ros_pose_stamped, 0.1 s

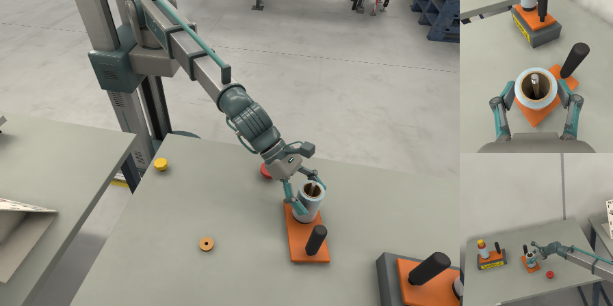R 706 -652 90, 71 -37 -60, -46 -89 0, 74. Camera 603 -1052 644, -16 66 -73, 97 22 0
pose: {position: {x: 0.7058, y: -0.6516, z: 0.0899}, orientation: {x: 0.869, y: -0.210, z: 0.436, w: 0.105}}
gripper: {position: 0.0741}

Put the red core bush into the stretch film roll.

pose: {position: {x: 0.6894, y: -0.6419, z: 0.0969}, orientation: {x: 0.869, y: -0.211, z: 0.435, w: 0.105}}
